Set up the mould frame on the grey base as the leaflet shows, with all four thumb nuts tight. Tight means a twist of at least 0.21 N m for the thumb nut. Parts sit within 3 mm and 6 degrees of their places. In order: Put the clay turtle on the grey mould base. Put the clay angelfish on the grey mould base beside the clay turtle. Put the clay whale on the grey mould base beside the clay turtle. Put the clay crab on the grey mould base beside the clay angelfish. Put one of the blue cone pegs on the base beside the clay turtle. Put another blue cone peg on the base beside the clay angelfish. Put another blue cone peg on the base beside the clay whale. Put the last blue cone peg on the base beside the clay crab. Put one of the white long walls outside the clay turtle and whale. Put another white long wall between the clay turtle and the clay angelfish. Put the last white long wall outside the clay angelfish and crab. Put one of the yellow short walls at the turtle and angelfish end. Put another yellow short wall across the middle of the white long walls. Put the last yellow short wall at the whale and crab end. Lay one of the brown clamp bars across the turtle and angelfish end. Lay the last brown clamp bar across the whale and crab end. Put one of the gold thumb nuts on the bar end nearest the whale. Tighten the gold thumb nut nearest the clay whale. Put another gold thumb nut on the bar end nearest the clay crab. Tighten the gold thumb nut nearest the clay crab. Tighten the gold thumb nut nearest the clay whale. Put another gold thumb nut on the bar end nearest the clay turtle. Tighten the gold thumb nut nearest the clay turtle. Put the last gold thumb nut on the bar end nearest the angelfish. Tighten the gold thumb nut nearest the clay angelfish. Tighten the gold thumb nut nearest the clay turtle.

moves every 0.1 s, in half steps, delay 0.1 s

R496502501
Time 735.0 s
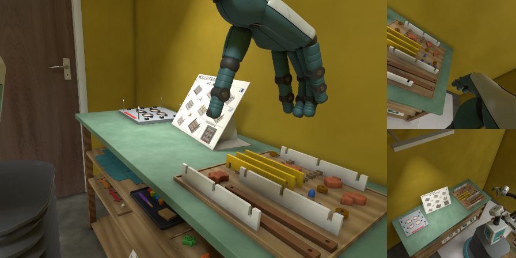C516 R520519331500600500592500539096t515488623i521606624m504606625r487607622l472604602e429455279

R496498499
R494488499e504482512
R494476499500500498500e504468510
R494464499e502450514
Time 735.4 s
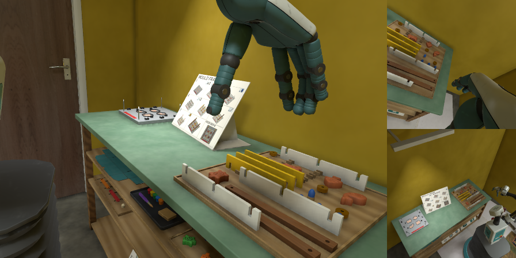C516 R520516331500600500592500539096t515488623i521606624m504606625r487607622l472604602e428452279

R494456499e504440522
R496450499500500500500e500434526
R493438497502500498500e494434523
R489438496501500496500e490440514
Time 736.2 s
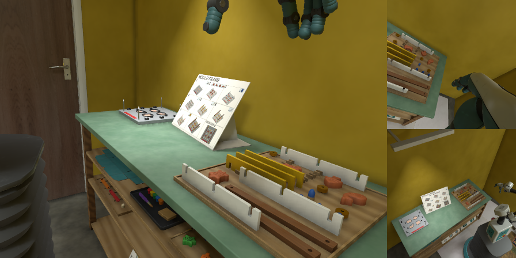C516 R517492330504600502592495539096t515488623i521606624m504606625r487607622l472604602e422430280

R483432495e484448501
R483434495501500496500e486446502
R485436494501500496500e488446502
R485438496501500496500e490448502
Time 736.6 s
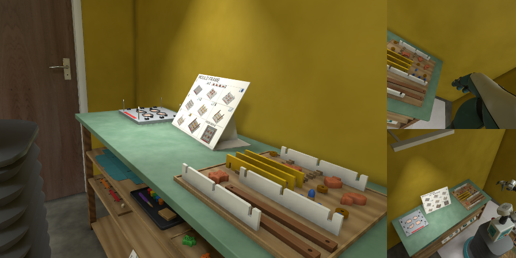C516 R515478329508600503592492539096t515488623i521606624m504606625r487607622l472604602e417420278

R485440496501500496500e490448504
R485438496e490448504
R485438496501500496500e492446503
R487440496e495446505
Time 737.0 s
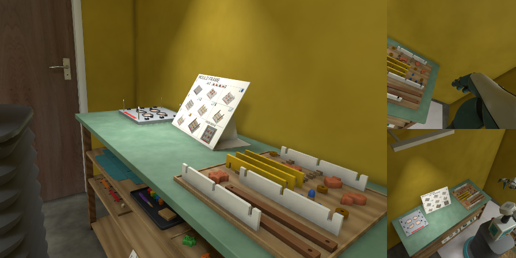C516 R513465328510599505591489539096t515488623i521606624m504606625r487607622l472604602e414410276

R487442496e495446505
R487442496502500498500e497446505
R489446498e499448506
R492456499e504452501
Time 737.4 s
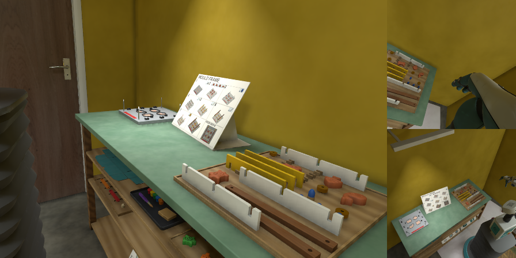C516 R512453327512599506591487539096t515488623i521606624m504606625r487607622l472604602e411400275

R494472499e510462498
R494488499
hold
R494504501500500498500
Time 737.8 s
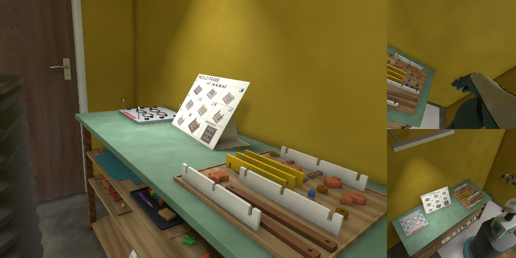C516 R511449327512599506591487539096t515488623i521606624m504606625r487607622l472604602e412396274

hold
hold
hold
B500501501
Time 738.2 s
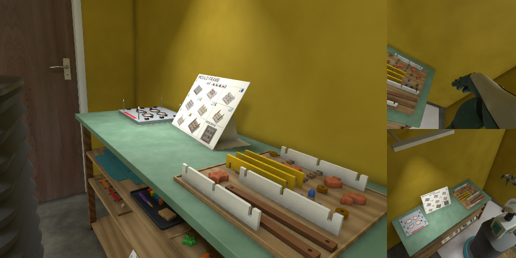C516 R511449327513599505591486539096t515488623i521606624m504606625r487607622l472604602e412396274

B501506510
B502515526
B502525543
B503534557
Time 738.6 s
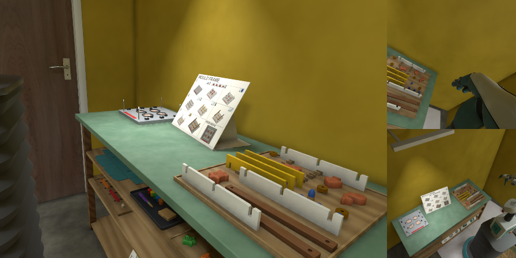C516 R512449345512599507587486547096t515488623i521606624m504606625r487607622l472604602e415396282

B503540567
B503542571
B502541570
B503537563
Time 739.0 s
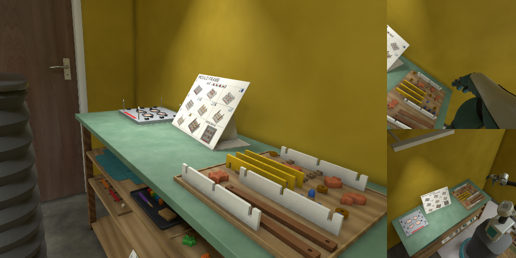C516 R506449384511599508578486562096t515488623i521606624m504606625r487607622l472604602e424396306

B503531552
B502522538
B501511520
hold
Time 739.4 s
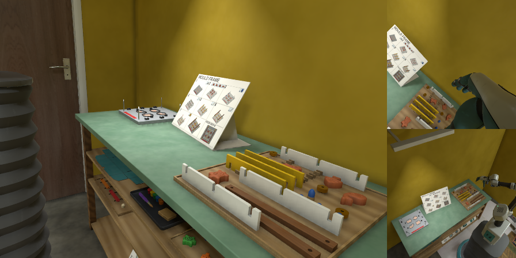C516 R499449408510599509570486570096t515488623i521606624m504606625r487607622l472604602e427396320

hold
hold
hold
hold
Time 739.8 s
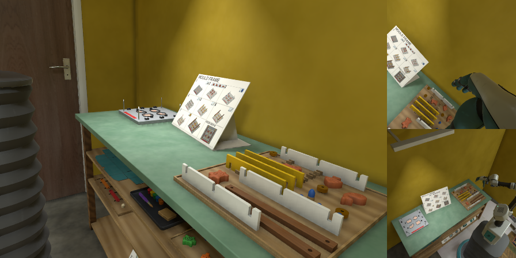C516 R500449407510599510570486570096t515488623i521606624m504606625r487607622l472604602e427396320

hold
hold
hold
hold
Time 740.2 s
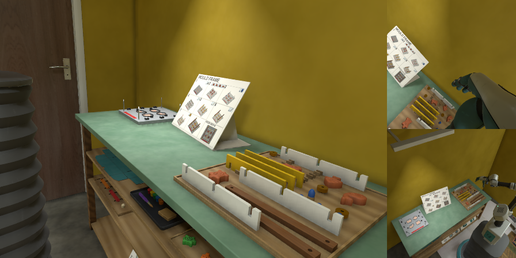C516 R500449407510599510570486570096t515488623i521606624m504606625r487607622l472604602e427396320

R496502499
R497502496
R501502494502500500500
R503502491
R502502489502500502500
R504502489502500502500
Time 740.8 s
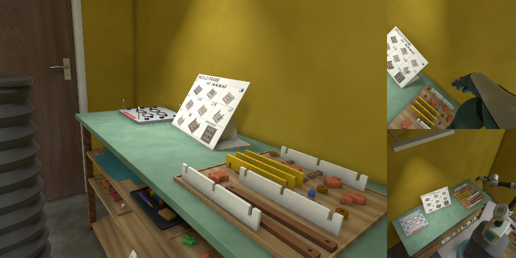C516 R501449406510599511570486570096t515488623i521606624m504606625r487607622l472604602e429399318

R506502489504500501500
R508502487504502501500
R510504484504502501500
R512504484504502501500
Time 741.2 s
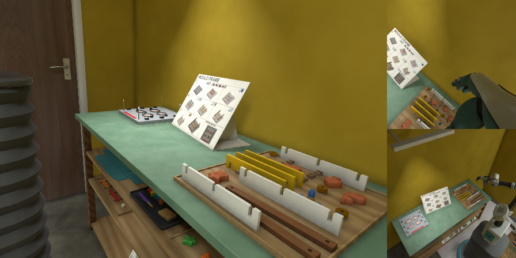C516 R503449404508599513571485569096t515488623i521606624m504606625r487607622l472604602e433403313

R514506484504502501500
R515506481507502503500
R515510481507502503500
R517512481507502503500
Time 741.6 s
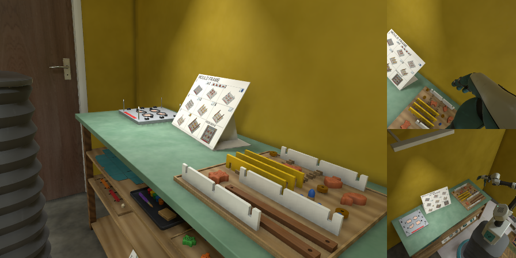C516 R507450401507598517572483567096t515488623i521606624m504606625r487607622l472604602e439412308

R519514481507502503500
R521514480507502503500
R523518478507502505500
R523522480507504505500
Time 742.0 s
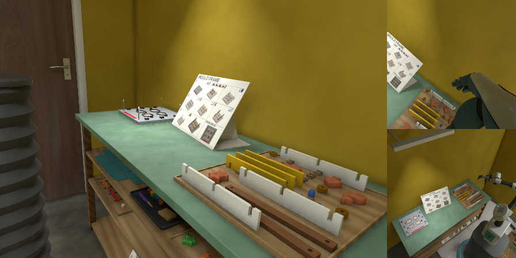C516 R512452397504597522573482565096t515488623i521606624m504606625r487607622l472604602e445423303

R523526482509504505500
R522530484509504505500
R522534486509506507500
R524536486509506507500
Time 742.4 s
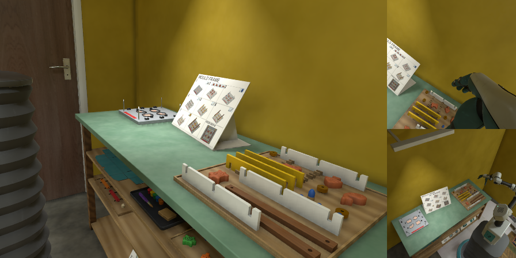C516 R518457395501596529576481562096t515488623i521606624m504606625r487607622l472604602e453440301

R523540490509506507500
R521544493508506509500
R520550497508506509500
R516552499508506511500e530584521
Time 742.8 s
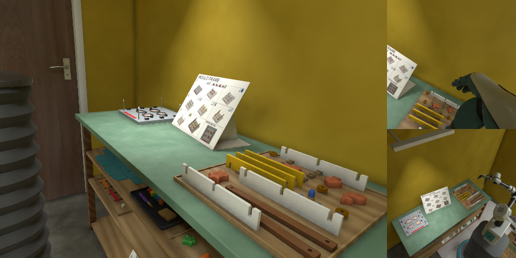C516 R524464395497594533579482558096t515488623i521606624m504606625r487607622l472604602e460455302

R515556506510506511500e532596533
R513558508508506511500e526592538
R507562517506506513500e525604544
R504562522506506513500e526604559
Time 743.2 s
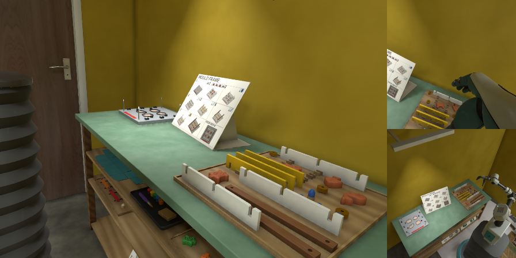C516 R528476398490591540583486553096t515488623i521606624m504606625r487607622l472604602e465473309

R501562530507506515500e523606569
R498564537507504515500
R493560544507504515500
R490560550505504517500
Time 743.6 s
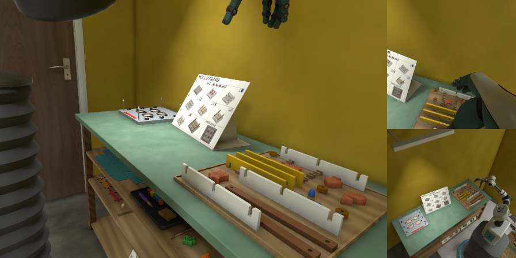C516 R529488406481588544586493550096t515488623i521606624m504606625r487607622l472604602e468490320

R485558557503504518500
R482556564503504518500
R478558566501504518500
R480556564499508518500
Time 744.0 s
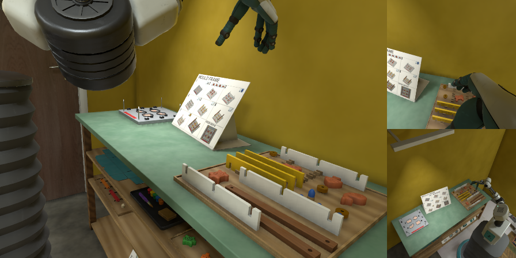C516 R527498417473584547588502548096t515488623i521606624m504606625r487607622l472604602e468506338

R485558559497514521500
R493564554493524521500
R501572542487532522500
R507574529483540521500
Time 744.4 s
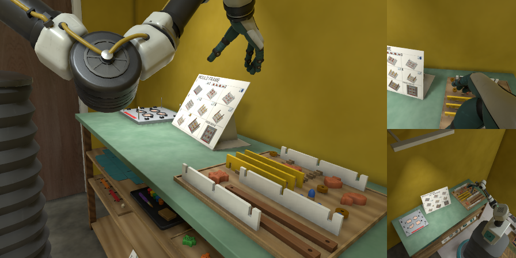C516 R525511429466581548592519534096t515488623i521606624m504606625r487607622l472604602e464516358

R512576514479544520500
R512572502476546516500
R511568492476546514500
R506562487476546512500
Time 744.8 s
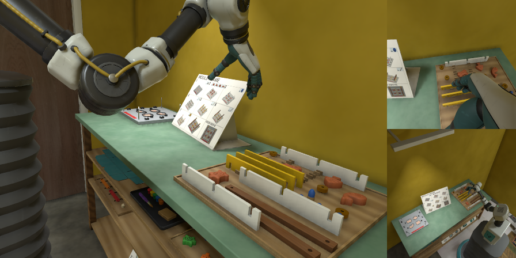C516 R528526431470584546594534501096t515488623i521606624m504606625r487607622l472604602e459521372

R503558483475544508500
R499554482475542506500
R495548481474540504500
R491542481474538502500
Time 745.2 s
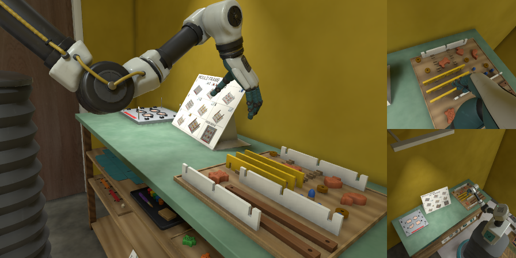C516 R529537428478589539587536468096t515488623i521606624m504606625r487607622l472604602e454523380

R489536484474534500500
R486532486476532500500
R484526486477530498500
R482522489477528498500
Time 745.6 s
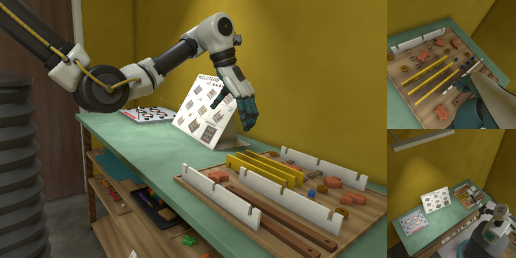C516 R527543425484594529578530446096t515488623i521606624m504606625r487607622l472604602e449524387

R480518489477524496500
R481512493479522495500
R479510493481520495500
R481508495483518495500
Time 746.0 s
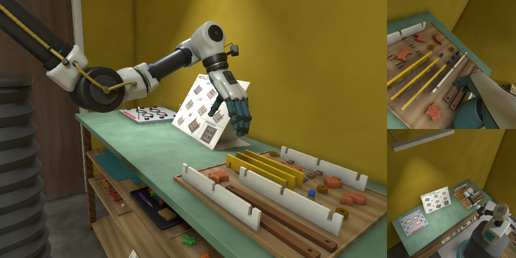C516 R524546422492598516567517428096t515488623i521606624m504606625r487607622l472604602e446524393

R481506495485516494500
R483504497487514494500
R484502499487512494500
R484502501489510496500
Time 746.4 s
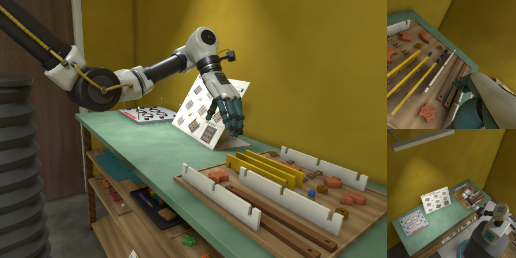C516 R521547421497600507560507420096t515488623i521606624m504606625r487607622l472604602e443524396

R486500500491508495500
R489500498491506495500
R492500499493504497500
R492500499496504499500
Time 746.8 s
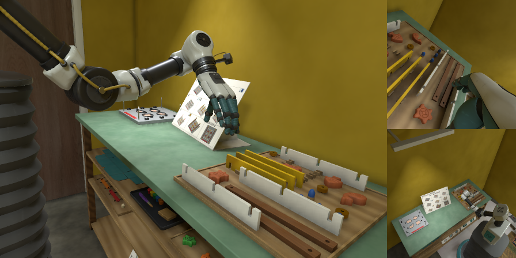C516 R520547421499600501557501418096t515488623i521606624m504606625r487607622l472604602e441524398

hold
hold
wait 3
R494500499
hold
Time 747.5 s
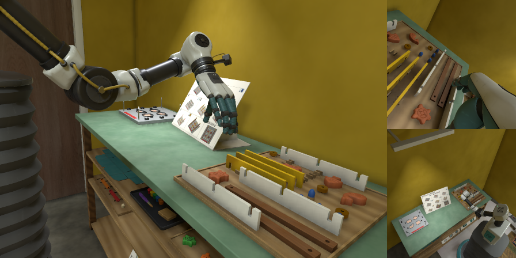C516 R519547421500600500556500417096t515488623i521606624m504606625r487607622l472604602e441524398

hold
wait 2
Rr500498500
Ri501500500m501500500r500475500l501490505
Ri502500500m502500500r501445484l504460505
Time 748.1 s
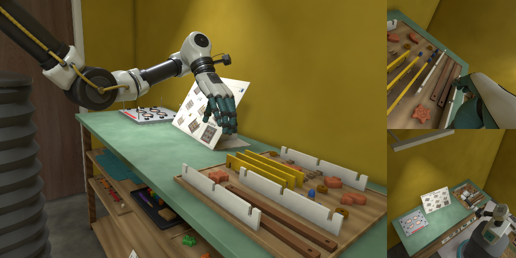C516 R519547421500600500556500417096t515488623i521606624m504606625r487599622l472602604e441524398

Ri502500500r502442458l507438483
Rr502464447l506450456
Rr501489464l503478457
Rr501499486l500498475
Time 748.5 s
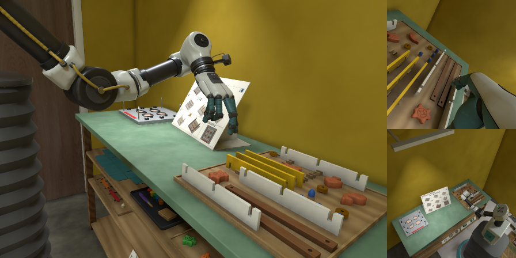C516 R519547421500600500556500417096t515488623i523606624m506606625r489540574l479538575e441524398

Rr501500496l500500494
R498504498t500506501i500491501m500493500r500500498l500500496
R506524499t500512501i500485501m500488500
R512550500t500514501i501487500m500488500
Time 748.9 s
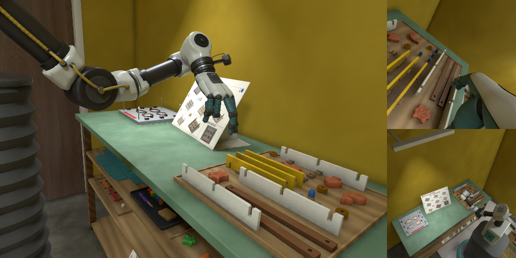C516 R519548421500600500556500417094t515492624i523599625m506602625r490540566l478538561e441524398

R510578500500500498500t500513500i501489500m500488500
R504594499t500513500i500488500m500488500
R500602498t500512500i500494500m500488500
R498598500t500505500i500495500m500495500
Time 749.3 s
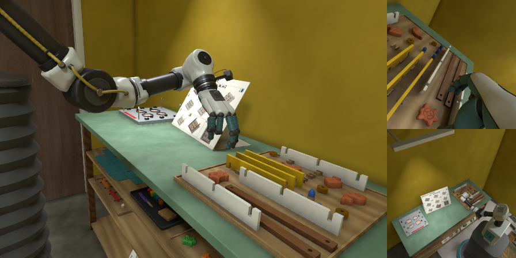C516 R521566421500600500556500417057t515511624i524582625m506584625r490540566l478539559e440526396

R496582499t500504500i500497500m500495500
R496558501m500498500
R496530499t500512499i499494500m500494499r500500498l501501498
Rt500504500i500497500m500497500r500500499l501500500
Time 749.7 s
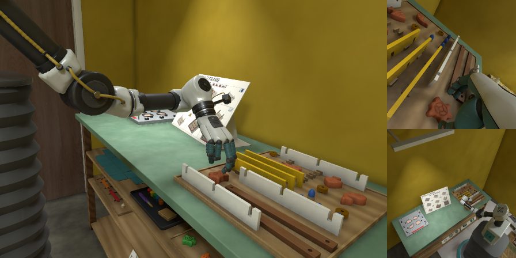C516 R521579421500600500556500417046t515517624i523578625m506579625r490540565l479539559e439527396

R496500499t500498500i500501500m501500500r500500501
Rl500500501
Rr500500501
hold
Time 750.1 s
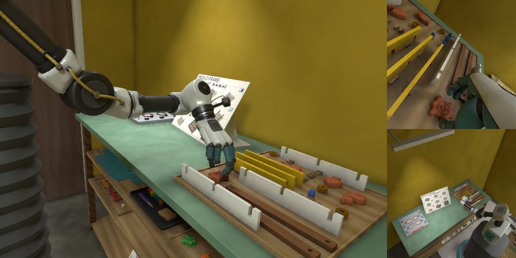C516 R521579421500600500556500417048t515515624i524579625m507579625r490540566l479539559e439527396

R498502500
R500512500500502500500
R500520500
R498522498500502500500
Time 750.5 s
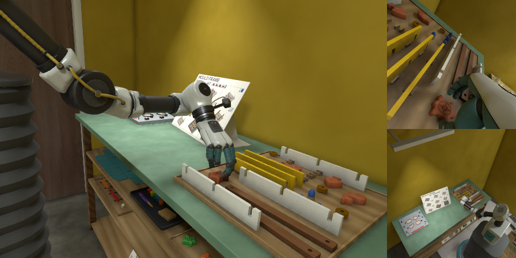C516 R522582421500600500555500416049t515515624i524579625m507579625r490540566l479539559e440526397

R495518497
hold
hold
hold
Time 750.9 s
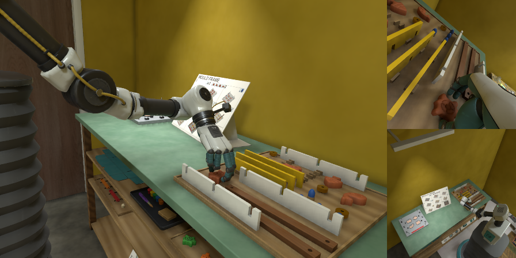C516 R522584421500600500555500416048t515515624i524579625m507579625r490540566l479539559e440526397

Rt500505500i500495500m500495500
hold
Rt500505500i500495500m500495500
Rt500504500i500495500m500495500
Rt500504500i500495500m500495500
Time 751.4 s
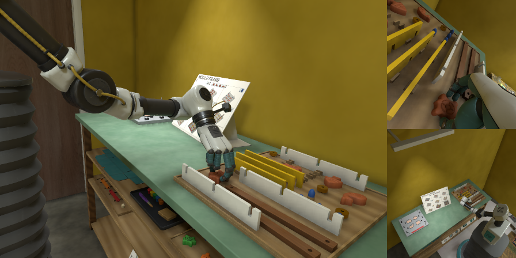C516 R522584421500600500555500416036t515521624i523571625m507572625r490540566l479539559e440526397

Rt500504500i500495500m500495500
Rt500499500i500495500m499500500
Rt500501500i500499500m499499500
Rt500507499i500498499m500496499r500500499
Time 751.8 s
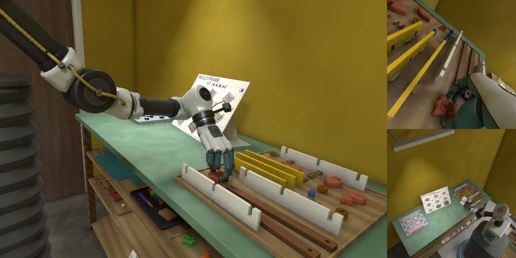C516 R522583421500600500555500416034t515520625i524568626m506571626r490540566l479539559e440526397

Rt501513498i500496499m500494498r500500497l501500497
Rt501512498
Ri499495499m500494498r500500497
Rr500500497l501500497
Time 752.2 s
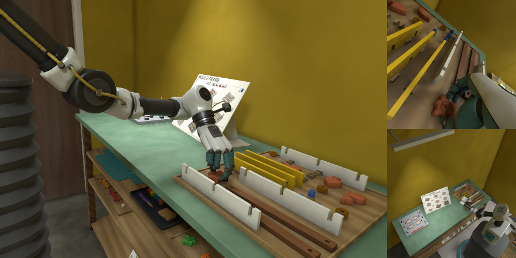C516 R522583421500600500555500416031t515522625i524568625m507570625r490540563l479539557e440526397

hold
Ri500496499r500500497l500500498
Rt501511498r500501497l500500498
R498490498
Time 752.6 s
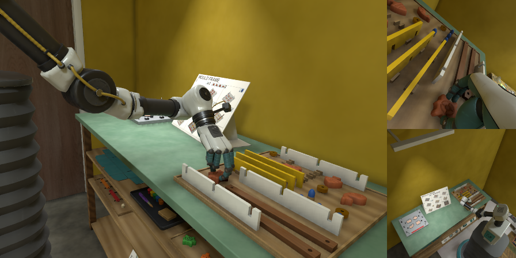C516 R522583421500600500555500416031t515522625i523568625m507570625r490540560l479539554e440526397

R498474498t501512497r500501497l500501498
R498456500t501510498
R496444501i500498500r500501499l500501499
R496444501t500501500i500498500m500498500r499502500l500501500
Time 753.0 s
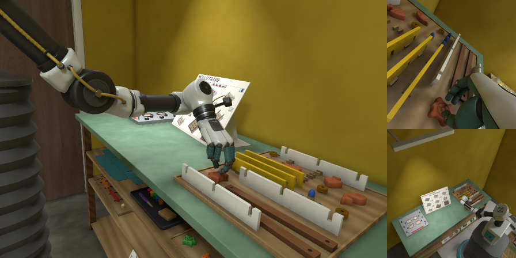C516 R522576421500600500555500416016t516533622i523564624m507564624r490541557l478540552e440526396

R496454499t499498502i500498501m500498502r500499509l500499508
R496470499i500498501
Rt499500502i500497501m500497501
Rt500503500i500495500m500495500
